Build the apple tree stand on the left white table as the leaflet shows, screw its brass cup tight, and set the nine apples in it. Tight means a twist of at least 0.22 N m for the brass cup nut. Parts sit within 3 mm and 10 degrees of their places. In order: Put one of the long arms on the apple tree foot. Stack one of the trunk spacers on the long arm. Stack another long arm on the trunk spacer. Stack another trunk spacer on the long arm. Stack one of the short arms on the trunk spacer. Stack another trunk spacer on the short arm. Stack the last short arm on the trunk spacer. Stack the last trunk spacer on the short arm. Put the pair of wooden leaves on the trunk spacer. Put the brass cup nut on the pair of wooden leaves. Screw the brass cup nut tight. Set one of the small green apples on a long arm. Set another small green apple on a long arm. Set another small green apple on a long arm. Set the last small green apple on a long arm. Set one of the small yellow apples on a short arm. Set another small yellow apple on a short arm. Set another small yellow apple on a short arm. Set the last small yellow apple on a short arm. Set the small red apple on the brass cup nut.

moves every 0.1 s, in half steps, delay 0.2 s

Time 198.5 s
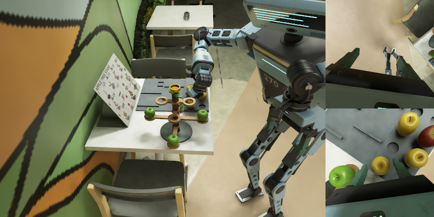C538 R526742575469586540579500562072e550664623 L580646392499600499461500592110e658594386

R502518502
hold
R500500500
R500500498500500500460
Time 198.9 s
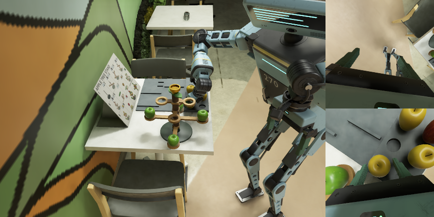C538 R526748576470586540579500561072e549666622 L580646392499600499461500592110e658594386

R500500500500500500460
R500500500500500500460
R500500500500500500490
R500500500500500500490
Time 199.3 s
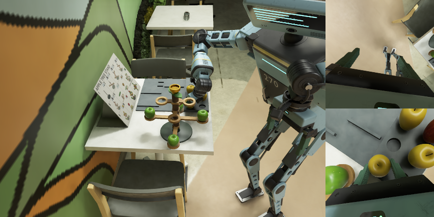C538 R526748575470587540579500561055e549666622 L580646392499600499461500592110e658594386

R500500500500500500490
R500500500500500500490
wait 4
R500480500
R500458496
R504438476496502498500
R512428449494506494500
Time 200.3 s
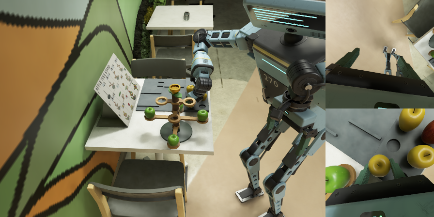C538 R526745575469587540579500561054e550665622 L580646392499600499461500592110e657594386

R520428426491506491500e465488463
R527436412489504489500e456490449
R533440405485504489500e458494443
R539440405485502489500e459496439
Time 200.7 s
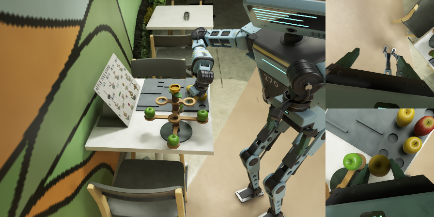C538 R529730563475590535581500558054e546662619 L580646392499600499461500592110e657594386

R539442405485500489500e459492433
R537444403485498489500
R533444401485496489500
R526446398485496489500e467484416
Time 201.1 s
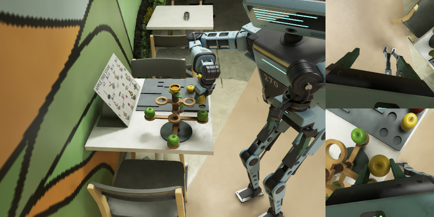C538 R539715539483596523581500558054e534660601 L580646392500600499461500592110e657594386

R510454395489498491500e467462410
R490460394494502494500e473454404
R462472401502506502500e480452401
R437484411511512509500e490446396
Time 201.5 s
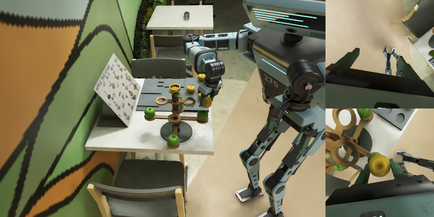C538 R541704515490598515581499559054e527653581 L580646392500600499461500592110e657594386

R418494426519516515500e498448398
R405502441523520516500e506450399
R403508461527520518500e515452403
R408506481527518518500e518466416
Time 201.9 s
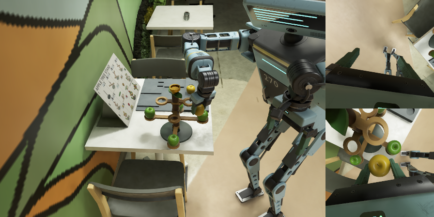C538 R527702500485595527586499551054e526645563 L580646392499600499461500592110e658594386

R430506497519514513500e512490449
R455508510511508507500
R477504512
hold
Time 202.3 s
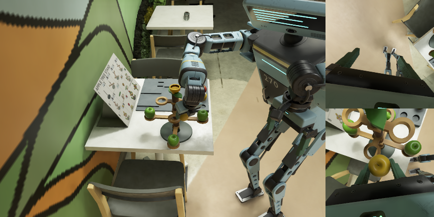C538 R509704496481587545592500539054e529638545 L580646392499600499461500592110e657594386

hold
R500500500
hold
hold
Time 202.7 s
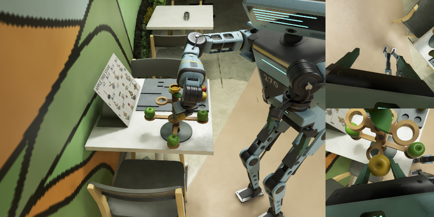C538 R508704497481587546592500539054e529639546 L580646392499600499461500592110e658594386

hold
R489502511
R478504524
R469506535
R467510537
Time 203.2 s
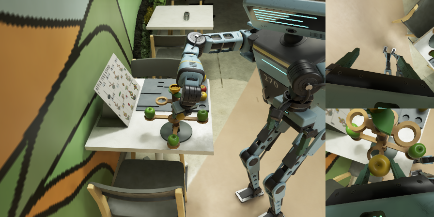C538 R506704499481587546592500539054e529639546 L580646392499600500461500592110e658594386

R474520528
R485530517
R495528508
R498520502
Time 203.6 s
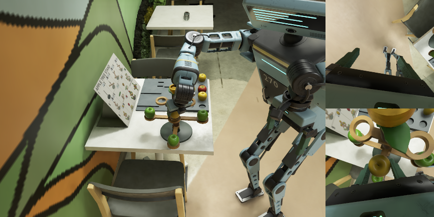C538 R500709506481587546592500539054e527641553 L580646392499600499461500592110e658594386

hold
R500502500
R500502500
hold
R500502500500500500513
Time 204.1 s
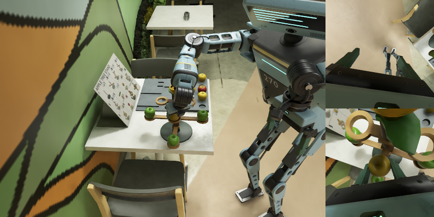C538 R500711506481587546592500539054e527642552 L580646392499600499461500592110e658594386

hold
hold
hold
hold
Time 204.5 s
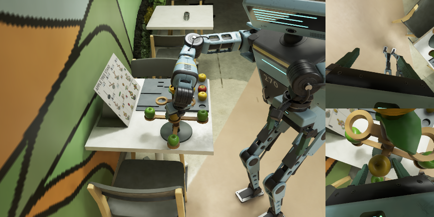C538 R500712506481587546592500539067e527643552 L580646392499600499461500592110e657594386

hold
R503480492
R511460485500500500505
R535442483496494498500
R559434489492486495500
R579440512485480491500
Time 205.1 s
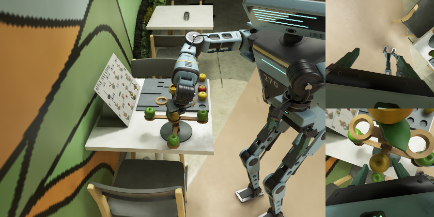C538 R504704504480587544591500541067e528638553 L580646392499600499461500592110e657594386

R589454535481476489500e498464584
R583470564481474487500
R569484585481474485500
R550500600483478483500
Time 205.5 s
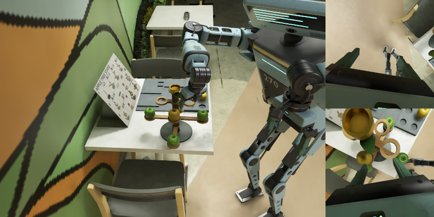C538 R521693511479593529583501556072e528631570 L580646392499600500461500592110e658594386

R531512610485480485500
R517522613489482487500
R507528614491482489500
R499532612493484490500e574528629
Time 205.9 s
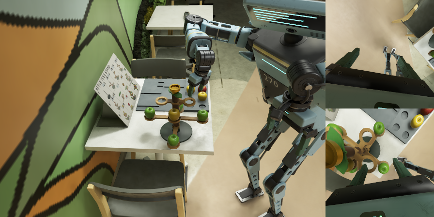C538 R529695534485598515572500569072e534636602 L580646392499600500461500592110e658594386

R495536613495486492500
R492538609498484494500
R492544609498484496500
R490544609498486498500
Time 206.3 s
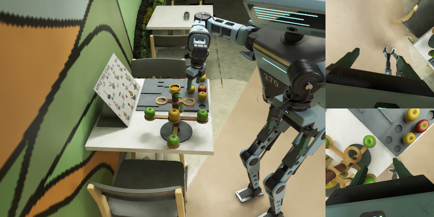C538 R529702556489599509564500576072e548641623 L580646392499600500461500592110e658593386

R492546609500486500500
R496548607502484502500e596524553
R500552604502484502500e593522541
R506556602502484504500e591518533
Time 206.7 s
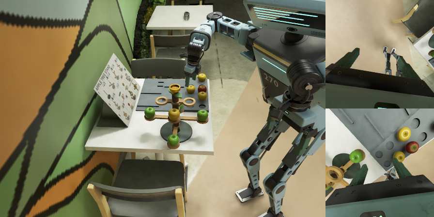C538 R527714583489599507554500584072e574648643 L580646392499600500461500592110e658594386

R510558600502482504500e584512528
R513562589502484504500e570508519
R514560571502486506500
R512550547502490504500
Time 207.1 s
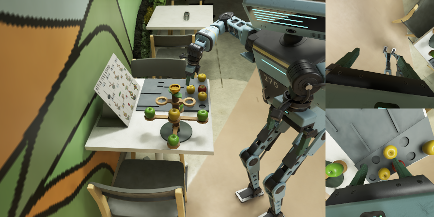C538 R529725603487599507544500590072e589651648 L580646392499600499461500592110e658595386

R508538525500494502500
R503520508
hold
hold
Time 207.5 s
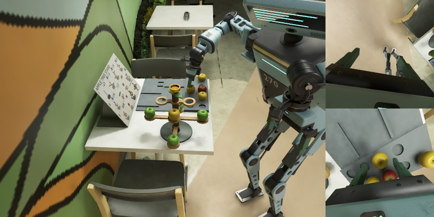C538 R531736612484598506538500593072e597651650 L580646392499600499461500592110e658594386

hold
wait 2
R498516498
R498534498
R498542500
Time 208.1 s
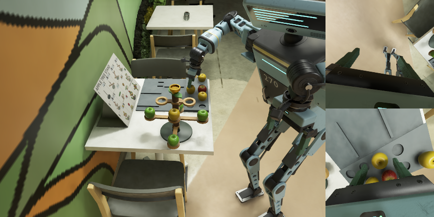C538 R531736611483598506538500593072e597651650 L580646392499600499461500592110e658594386

R498540502
R500536500
R502530500
R502518498
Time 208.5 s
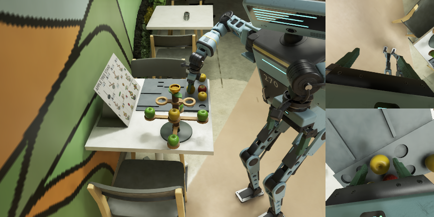C538 R530746611484598507538500593072e590651648 L580646392499600499461500592110e657594386

hold
hold
R500500500500500500460
R500500500500500500460
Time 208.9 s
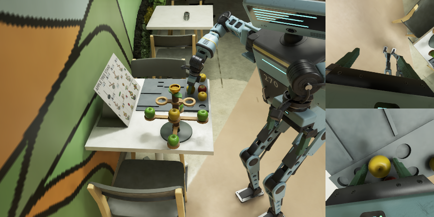C538 R531748611484598507538500593072e589651648 L580646392499600499461500592110e658594386

R500500500500500500460
R500500500500500500490
R500498500500500500490
R500498500500500500490
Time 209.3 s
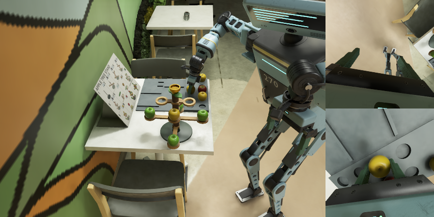C538 R531748611484598507538500593053e589651648 L580646392499600499461500592110e658594386

R500500500500500500490
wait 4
R500480500
R498458496500498500500
R496440478500492498500
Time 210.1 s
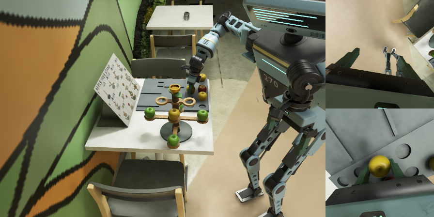C538 R530746611484598506538500593053e590651648 L580646392499600499461500592110e658594386

R495428456500484498500
R491428433500476498500
R489436413500470498500
R486442403500466498500
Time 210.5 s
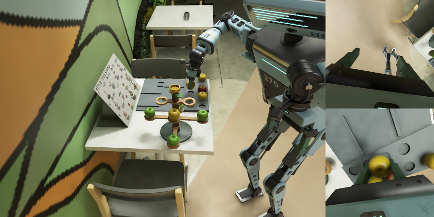C538 R530734605484599505530500596053e592650649 L580646392499600499461500592110e658594386

R486444403500466498500
R488444403500468498500
R490442402500468498500
R490442402500466500500
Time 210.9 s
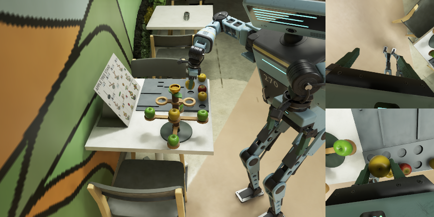C538 R527720583484599501504500600053e580649645 L580646392499600499461500592110e657594386

R491442404500466500500
R493440404498468500500e424480446
R495438404498468500500e427470443
R497438406498468502500
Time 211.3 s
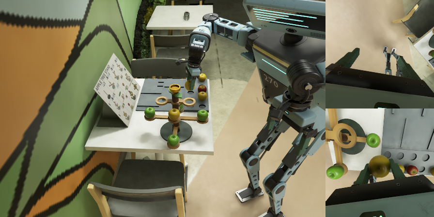C538 R524706559485599497476500597053e558646633 L580646392499600499461500592110e657594386

R497440406500468502500
R497450410500470500500
R496464418498476500500
R495480438498484502500
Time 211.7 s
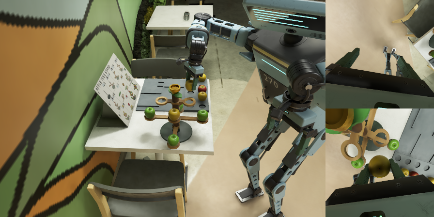C538 R524693538485599493453499588053e543639618 L580646392499600499461500592110e657594386

R495494458498492502500
R496502480498496500500
hold
hold
